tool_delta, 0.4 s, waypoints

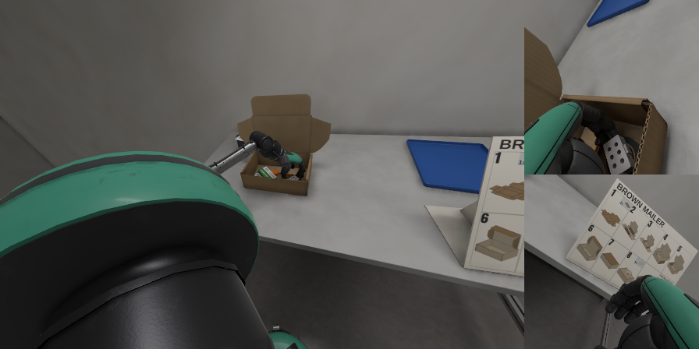R 450 334 -82, 6 98 16, 37 -17 91, 42, tips 15 18 124, 21 75 125, 4 75 125, -12 76 122, -28 78 109. L 64 450 515, 0 100 0, -89 0 -46, 40, tips 14 -17 124, 24 -72 125, 6 -71 126, -10 -42 56, -22 -42 51. Base. Head 57 34. Camera 1287, -8 62 78, 99 12 0

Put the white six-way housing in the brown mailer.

R500503502500500499501t500500500i500501500m500500500l500500500 L502501434501500500506t501503500i500496500m500497500r500500500l500500500 B500500500
